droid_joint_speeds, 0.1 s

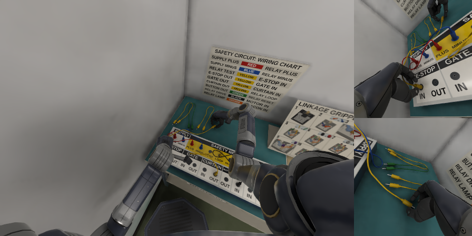R joints 32 33 -1 55 37 -76 -62, 543 -354 14, -7 13 -99, 88 47 0, 11, tips 15 28 124, 15 65 126, 7 43 74, -10 40 66, -22 39 59. L joints -39 4 -8 103 -24 -75 22, 398 -17 78, 10 15 -98, -93 35 -4, 13, tips 15 -34 124, 24 -61 125, 6 -63 125, -10 -42 61, -22 -39 56. Torso joints 703. Base. Head -11 52. Camera 108 -16 707, 61 -12 -78, -19 -98 0

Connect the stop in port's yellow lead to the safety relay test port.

[-0.01, 0.00, -0.01, -0.01, -0.02, 0.05, -0.01, 0.95, 0.000, 0.000, 0.000, 0.000, 0.000, 0.000, 0.000, 0.000, 0.000, 0.000, 0.000, 0.000, 0.000, 0.000, 0.000, 0.00, 0.11, 0.00, 0.12, 0.04, -0.21, -0.09, 0.74, 0.000, -0.010, 0.005, 0.000, 0.000, 0.000, 0.000, 0.000, 0.000, 0.000, 0.000, 0.000, 0.004, -0.002, 0.012, 0.000, 0.000, 0.000, 0.00, 0.00, 0.00]
